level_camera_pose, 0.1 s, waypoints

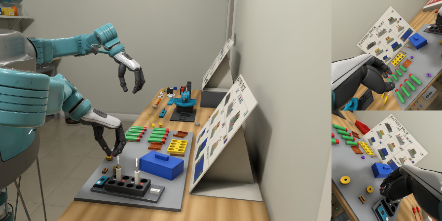R -146 355 779, 12 99 1, 99 -12 12, 0, tips 15 39 124, 24 54 125, 6 55 125. L -128 242 1097, 0 100 0, -96 0 29, 23, tips 15 -28 124, 24 -66 126, 6 -66 125. Camera 442, 1 28 96, 100 -2 0
R464589445512599501599488512000t500500500i500500500m500500500 L468561524500600500404500529023t500500500i500500500m500500500

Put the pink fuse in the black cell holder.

R470583440511599504593488535000t502519492i498489496m499490495 L468561524500600501405500530023m500501500
